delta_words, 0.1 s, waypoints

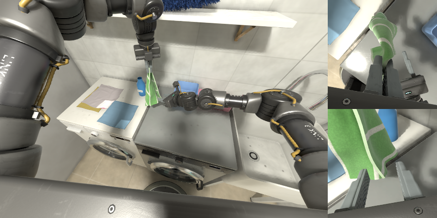R -7 480 498, -63 47 61, 70 0 72, 42. L -77 306 525, -2 100 9, 97 0 26, 3. Base. Head 5 50. Camera 948, 0 77 64, 100 0 0

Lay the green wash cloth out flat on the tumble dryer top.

R left 12 down 9 away 11 tipaway 0 L right 1 tipaway 0 open 1 B500500500 E498500
